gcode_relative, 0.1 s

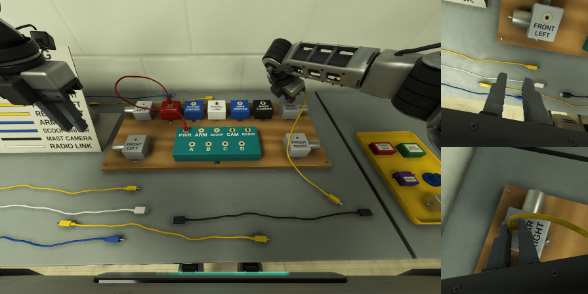R 608 -249 84, 29 -50 -82, -86 -50 0, 11. L 357 311 201, -9 0 -100, -5 -100 0, 22. Base. Head 0 53. Camera 112 1 450, 60 0 -80, 0 -100 0

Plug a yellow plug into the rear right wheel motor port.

T1 G91 G1 X0.0 Y-0.4 Z-2.7 A0.0 B0.0 C0.0 S0.0
